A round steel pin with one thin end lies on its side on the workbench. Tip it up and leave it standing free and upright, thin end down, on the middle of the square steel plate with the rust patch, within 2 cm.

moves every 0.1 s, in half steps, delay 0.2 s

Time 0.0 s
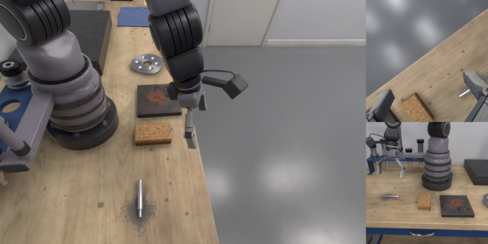C550 R511580313528596493476500403092

hold
R499502498496494501500
R498504497492484503500
R493510493484466504500
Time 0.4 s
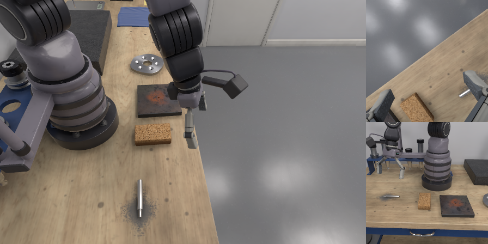C550 R511580313528596493476499403092

R487514489474446509500
R483518487465428513500
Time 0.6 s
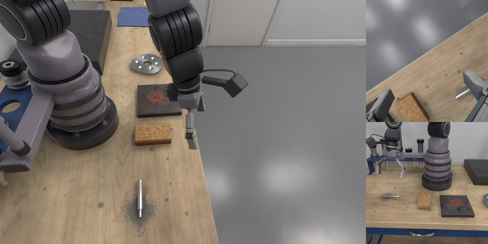C550 R511581312527596491484496401092

R481520484460418516500
R480520482459414522500
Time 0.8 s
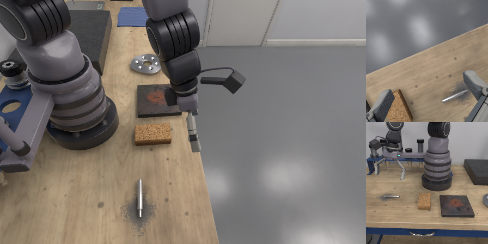C550 R510582311526596487506485401092

R478520484458414528500
R480518485459412529500
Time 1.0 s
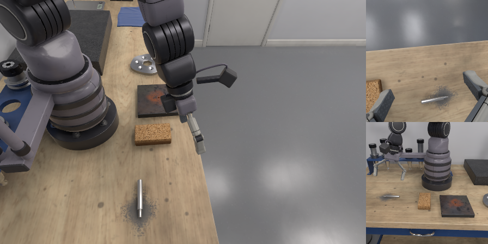C550 R508584309526595481536472411092

R478518486461414531500
R478518486462414532500
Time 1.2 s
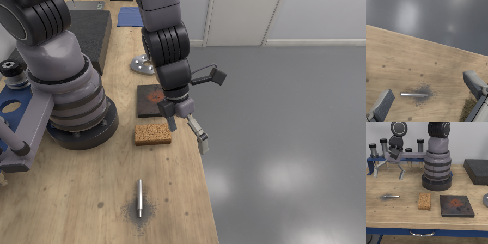C550 R505586307523594474564465431092

R478518486464414536500
R478518486465414540500
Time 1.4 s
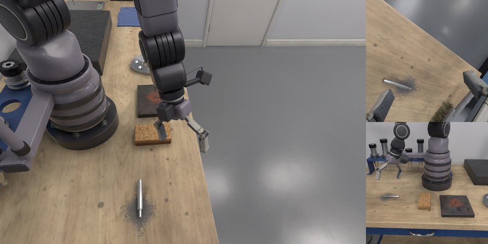C550 R503588306522592468585466460092

R479518488466416542500
R477520489467418543500
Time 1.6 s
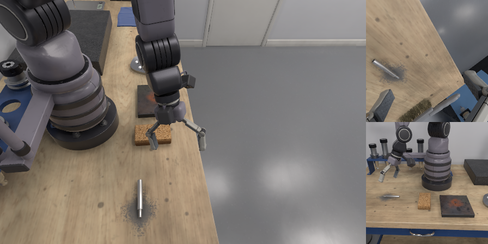C550 R501590304521591464597475493092

R477520489468418545500
R481520487468420548500
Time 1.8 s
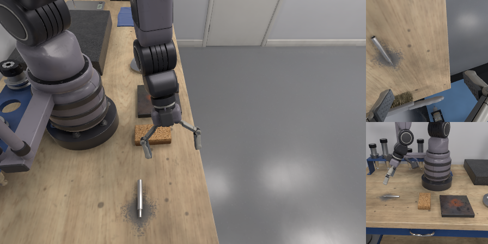C550 R499592303519589459597490524092

R485520486469420549500
R490520485467420551500
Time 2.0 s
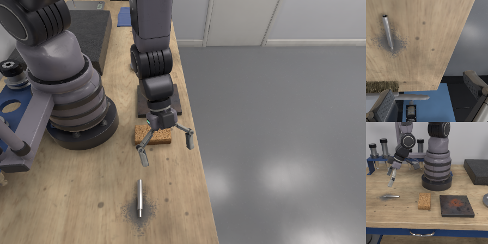C550 R496594302518587454585510551092

R491522484468420552500
R492522486470422554500
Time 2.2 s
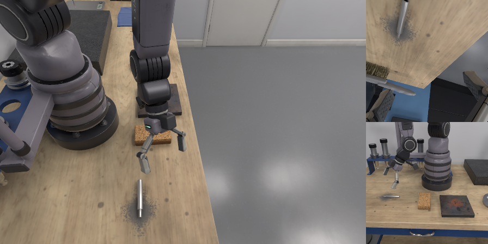C550 R495596300517585449564530571092

R492524486471424555500
R491526487470424558500
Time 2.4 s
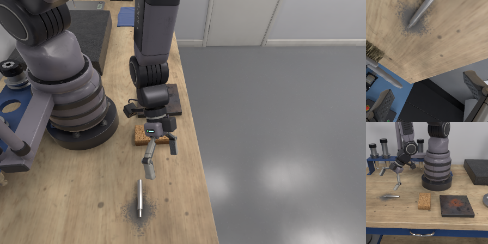C550 R494599299516582445534548581092

R488528487472426560500
R486528490473428561500
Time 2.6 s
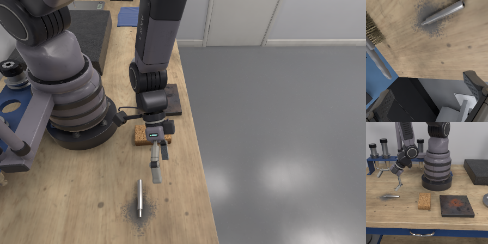C550 R493601297516579441501560580092

R483530493474428563500
R479534495475430565500
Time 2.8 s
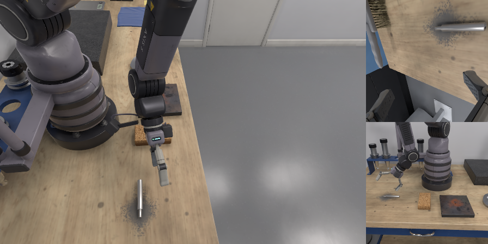C550 R492604296516576437467564570092

R475538496476432566500
R470540499479434567500
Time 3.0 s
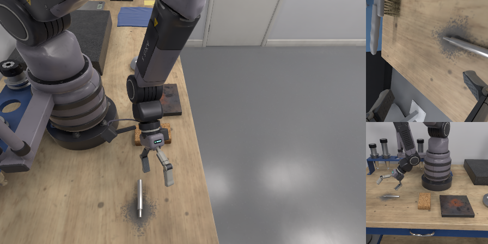C550 R490607295515574434437558551092

R467544502481438566500
R466542504486446559500
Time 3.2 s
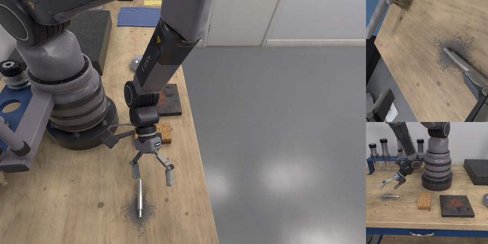C550 R487611295514572432415544529092

R470538507491458549500
R478532504493470535500
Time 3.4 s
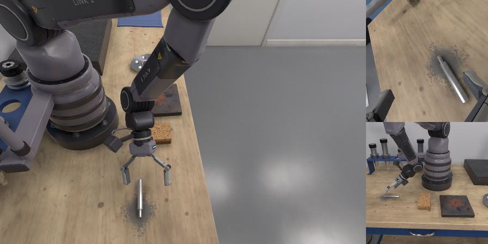C550 R483616295513571430403524506092

R488524501494480522500
R496514501497488512500
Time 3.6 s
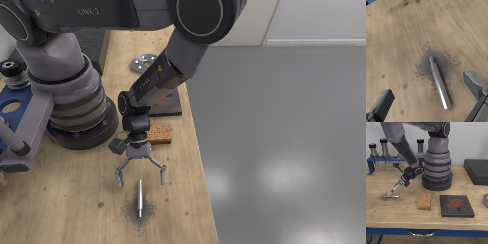C550 R480620296511570430401508492092

hold
R500500500
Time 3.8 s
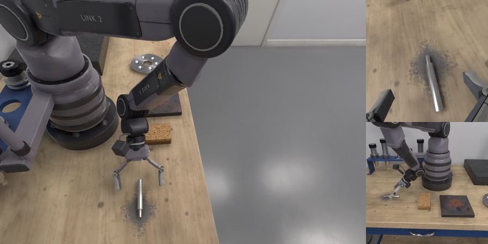C550 R479622296511570429401501486092

hold
R500500500502500499460
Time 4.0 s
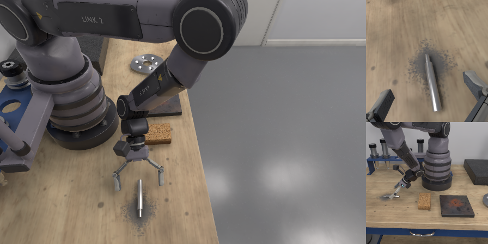C550 R479622296511570429401500485092

R499506498500502500460
R499514498500502500460
R497520500500502500460
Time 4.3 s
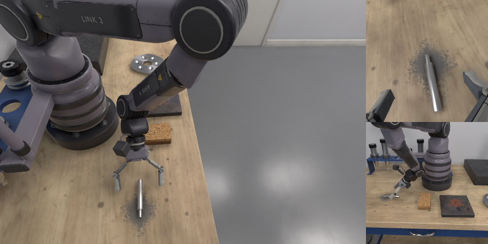C550 R479622296511570429401500485092

R496520498500502500460
R496516498500502500460
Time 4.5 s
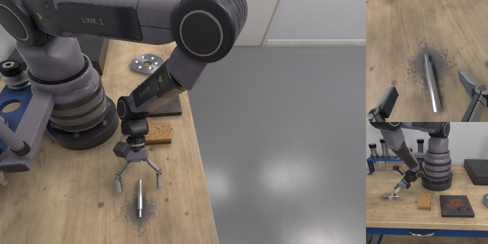C550 R479623295510570429401500485079

R499510498500500500460
R500506500500500500460
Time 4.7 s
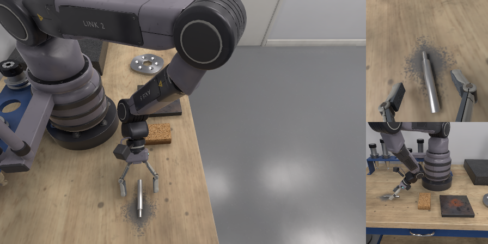C550 R479626295510570429401500486062

R500504500500500500460
R500502500500500500466
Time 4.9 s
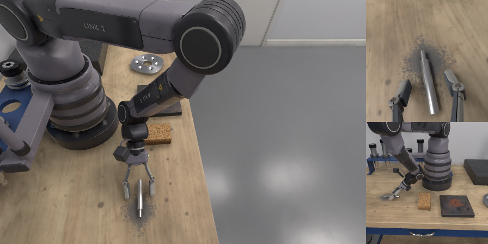C550 R479627295510570429401500486043

hold
hold
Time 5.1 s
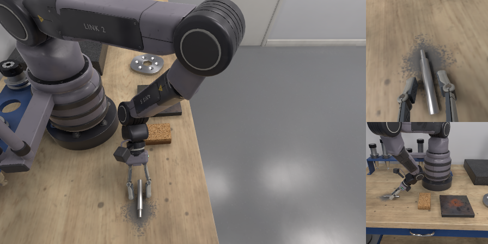C550 R479627295510570429401500486025

hold
R500496500
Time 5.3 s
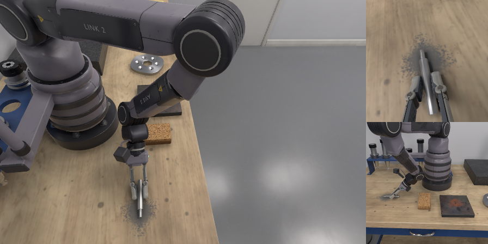C550 R479627295510570429401500486013

R500494500
R498486501
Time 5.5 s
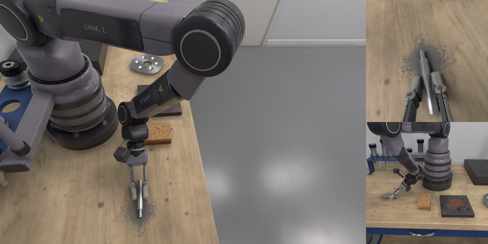C550 R479627295510570429401500486013

R498478501
R503468498
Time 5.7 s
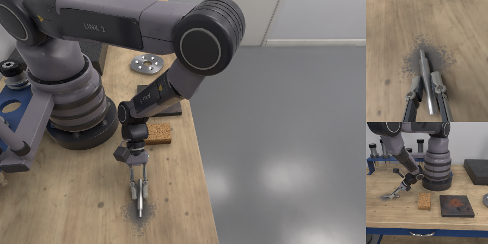C550 R479627295510570429401500486013

R511460495
R516462491
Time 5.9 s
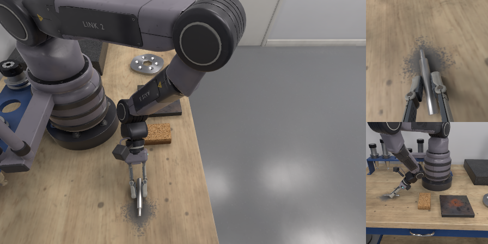C550 R478625295510570429401500486013

R519468492
R513478493
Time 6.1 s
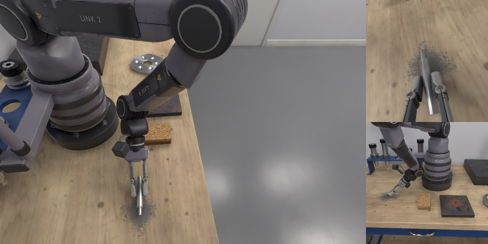C550 R479621295510570429401500486013

hold
R502498499
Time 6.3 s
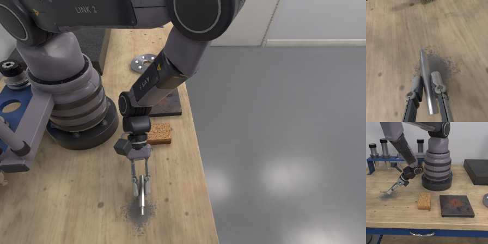C550 R481617294510570429401500486013

hold
hold
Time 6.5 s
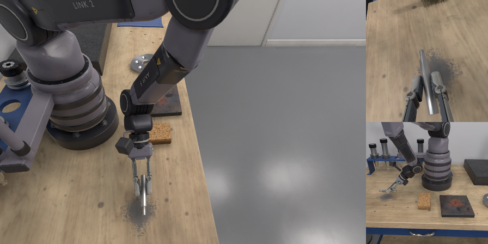C550 R482616293510570429401500486013

R501496502501506494500
R501494504501514487500
R504488509501528474500
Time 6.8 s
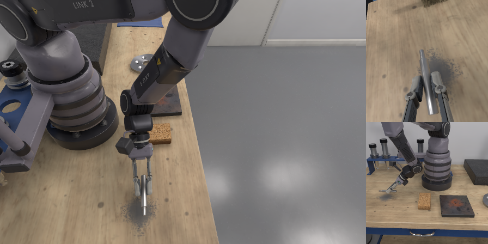C550 R482616293510570429401500486013

R508484514504542460500
R512480521505552449500
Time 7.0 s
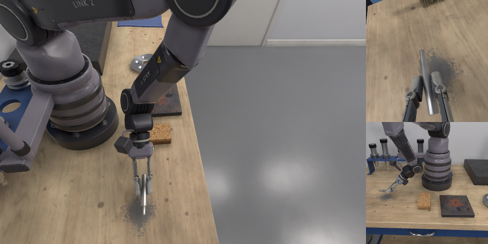C550 R482615294509570429401504491013

R516478526504558443500
R521478532504558440500
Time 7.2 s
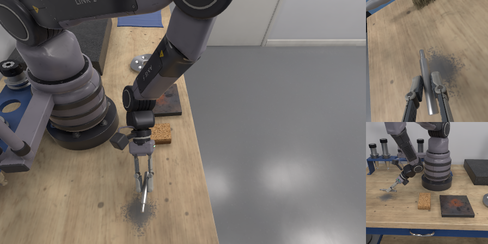C550 R483614295509569428402518505013

R525480539505556438500
R527480547506552437500
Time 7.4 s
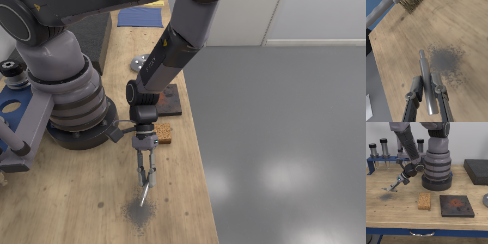C550 R485611298508569428410536525013

R529482558509550437500
R532484568511546436500
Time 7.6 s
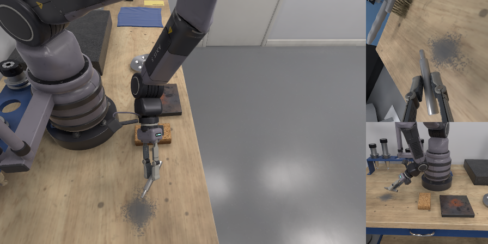C550 R487609302508568427427554542013

R530486577513544436500
R527488582514540441500
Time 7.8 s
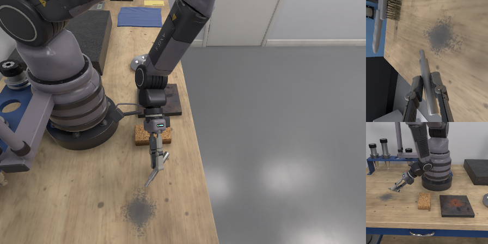C550 R490607307510568427450567555013

R523490584515534445500
R518492583515528450500
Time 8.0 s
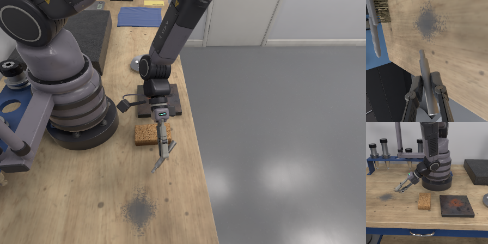C550 R493606315515568428476573564013

R511494581517524456500
R505494580518522460500
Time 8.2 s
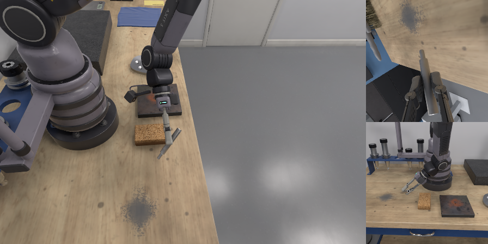C550 R496605324519568429499572569013

R501496580519520462500
R494498581518518463500
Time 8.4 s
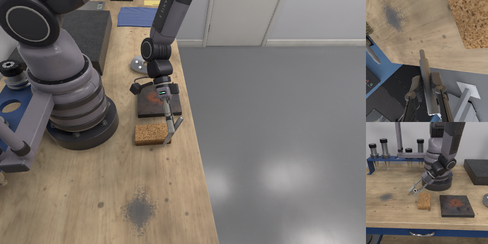C550 R497604333524568431517567572013

R488500583519516464500
R481502587522516465500
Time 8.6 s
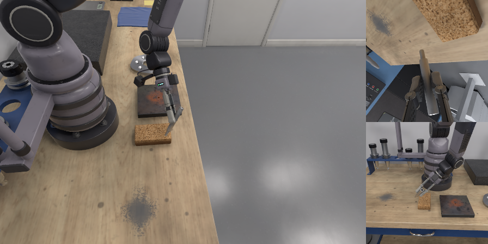C550 R497604341529569434531559575013

R473504593524516465500
R463506596527514466500
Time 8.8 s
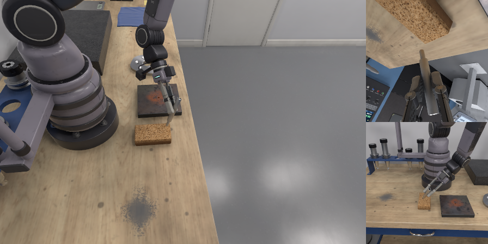C550 R496604347533569436540552576013

R456510596528514467500
R455512589529514472500
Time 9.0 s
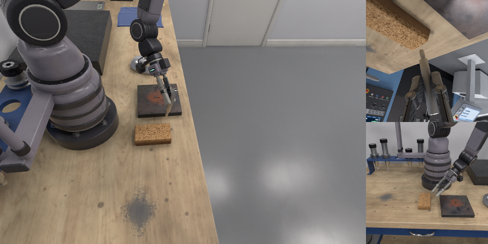C550 R493604359539570440553536577013

R463514576527512476500
R474512556522508482500
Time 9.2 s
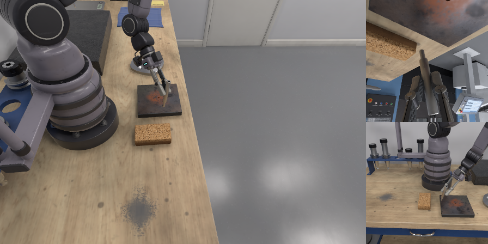C550 R489605369545570445560522577013

R481508536513506488500
R491504519508504494500
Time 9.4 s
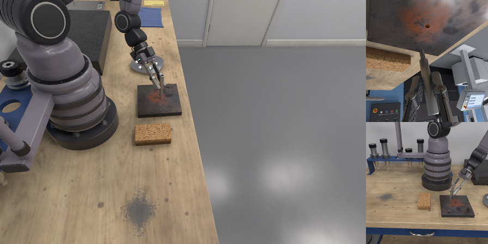C550 R484606377549571450565509576013

hold
hold
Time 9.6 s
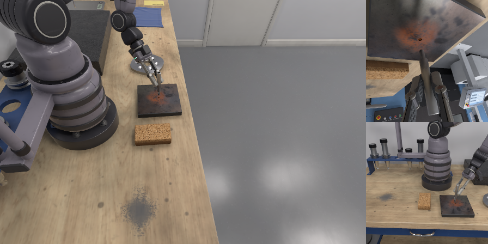C550 R482607381552571453567501575013

R500500500
R497506500
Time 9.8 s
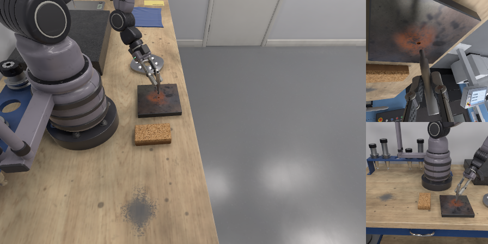C550 R482607382552572453567500574013

R496512498
R498514497
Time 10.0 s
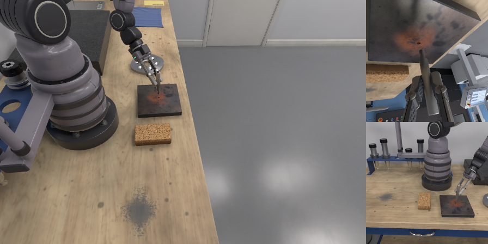C550 R482608382552572453567500574013

R499514498
R499514498
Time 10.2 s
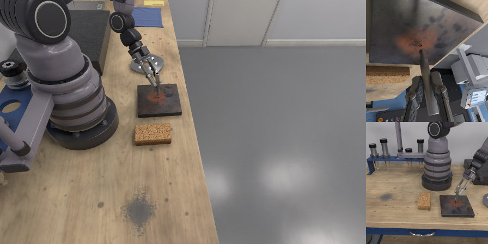C550 R481609382552572453567500574013

R497510500
R500506500
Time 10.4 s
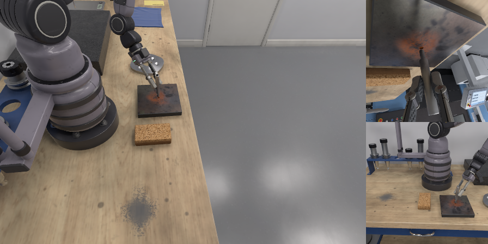C550 R481611382552572453567500574013

R500506500
hold
